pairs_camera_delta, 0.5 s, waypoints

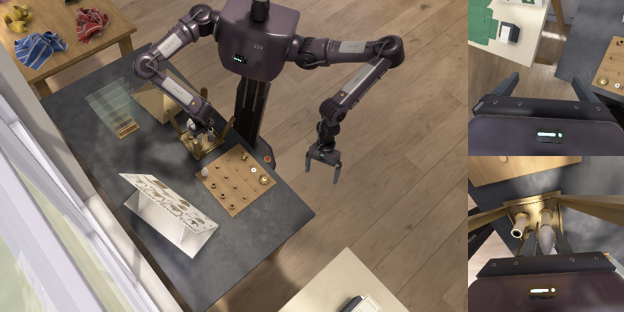R -167 -106 1852, -17 33 93, -82 47 -32, 40. L 341 73 1499, 1 83 56, -78 -34 52, 110. Base. Camera 1725, 7 -47 -88

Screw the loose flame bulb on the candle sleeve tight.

R: position x=+0 y=+0 z=+0 rotation rx=+0.8 ry=-3.9 rz=-7.1 grip=-14 | L: position x=-1 y=+0 z=+0 | base forward=+0 left=+0 turn_left=+0.0
